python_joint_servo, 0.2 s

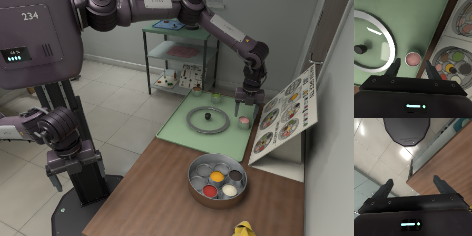R joints 6 -4 -41 106 2 -114 39, 374 36 132, 0 0 -100, 0 100 0, 110. L joints 51 88 -87 55 -58 19 26, 268 719 73, 0 -1 -100, 60 80 -1, 66. Torso joints 829. Base. Camera 883 113 689, -72 33 -61, 42 91 -1
right.servo_j([0.109, -0.077, -0.717, 1.853, 0.035, -1.985, 0.688])
right.gripper.move(0.110)
left.servo_j([0.883, 1.536, -1.523, 0.961, -1.013, 0.335, 0.447])
left.gripper.move(0.066)
torso.move(0.829)
base.move(0.000, 0.000, 0.000)

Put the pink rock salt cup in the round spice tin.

left.servo_j([0.836, 1.491, -1.543, 0.917, -0.947, 0.363, 0.469])
